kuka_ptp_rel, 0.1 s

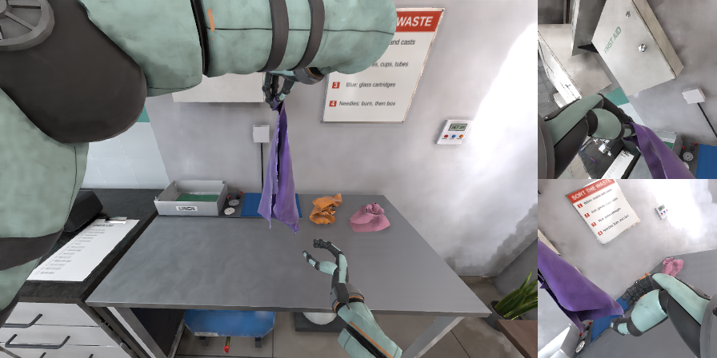R joints -3 7 -26 138 -8 -58 123, 424 -103 211, 71 69 -13, 70 -72 0, 33, tips 12 17 104, 18 62 106, 4 62 105. L joints 142 18 -102 56 122 -125 150, 544 -2 550, 51 20 -84, -51 -71 -48, 0, tips 14 -37 105, 17 -45 106, 3 -37 105. Torso joints 333. Base. Head 1 27. Camera 108 1 599, 87 2 -50, 2 -100 0

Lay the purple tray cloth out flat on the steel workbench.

R: PTP_REL {A1 0.20, A2 -0.22, A3 -0.81, A4 -0.65, A5 -1.92, A6 0.59, A7 0.95}
R: GRIP(33.2)
L: PTP_REL {A1 0.02, A2 -0.01, A3 0.02, A4 -0.07, A5 -0.01, A6 -0.02, A7 -0.06}
